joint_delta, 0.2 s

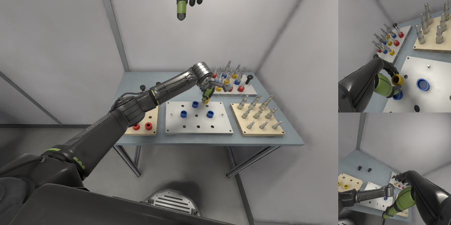R joints 140 7 -88 76 -79 97 -110, 424 41 495, 0 0 -100, 100 0 0, 96, tips 15 -12 123, 21 106 124, 4 106 125, -13 107 122, -28 104 102. L joints 67 -1 -61 65 38 -71 28, 600 -91 90, 0 0 -100, -89 47 1, 27, tips 15 -24 124, 25 -67 126, 7 -66 125, -10 -42 56, -22 -42 51. Torso joints 437. Base. Camera 99 13 551, 62 12 -77, 18 -98 0

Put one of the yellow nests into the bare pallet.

R501499500497500501499500t500500500 L525469441422529565515486t502485497i499508498m500506498r499500501l500500500 T499 B500500500
